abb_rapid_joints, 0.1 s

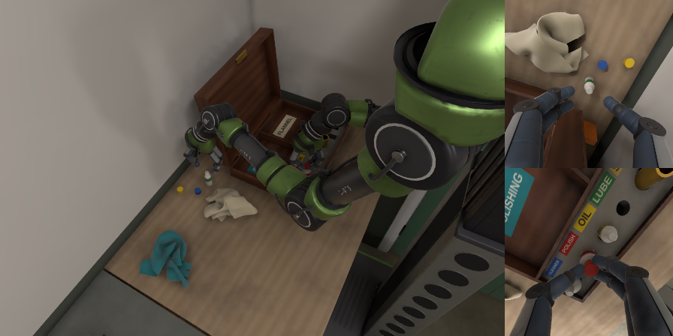R joints -24 -24 122 10 -63 163, 336 -89 87, -4 -3 -100, -77 -64 5, 9, tips 0 -13 144, 12 13 147, -12 13 146. L joints -19 17 82 -23 -66 -143, 615 77 105, 0 0 -100, 97 26 0, 42, tips 0 30 145, 12 -29 147, -12 -29 146. Torso joints 736. Base. Camera 114 593 983, 33 -52 -79, -87 -49 -3
T_ROB_R: MoveAbsJ [-24.4,-23.7,122.4,10.3,-62.7,162.8], vmax, fine, tool0;
T_ROB_R: g_MoveTo 8.9;
T_ROB_R: Set_thumb [0.0,-12.9,143.9];
T_ROB_R: Set_index [11.5,13.1,146.5];
T_ROB_R: Set_middle [-11.5,13.0,145.7];
T_ROB_L: MoveAbsJ [-19.2,17.5,81.7,-23.3,-66.2,-142.8], vmax, fine, tool0;
T_ROB_L: g_MoveTo 41.9;
T_ROB_L: Set_thumb [0.0,30.2,145.3];
T_ROB_L: Set_index [11.5,-28.5,146.6];
T_ROB_L: Set_middle [-11.5,-29.1,146.4];
Set_torso [735.8];
Set_base [0.0,0.0,0.0];

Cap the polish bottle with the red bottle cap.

T_ROB_R: MoveAbsJ [-24.5,-23.7,122.1,10.2,-62.4,162.9], vmax, fine, tool0;
T_ROB_R: g_MoveTo 0.0;
T_ROB_R: Set_thumb [0.0,7.3,134.3];
T_ROB_R: Set_index [11.5,-4.7,138.8];
T_ROB_R: Set_middle [-11.5,-2.8,139.2];
T_ROB_L: g_MoveTo 41.7;
T_ROB_L: Set_thumb [0.0,30.2,145.2];
T_ROB_L: Set_index [11.5,-29.0,146.6];
T_ROB_L: Set_middle [-11.5,-29.2,146.3];
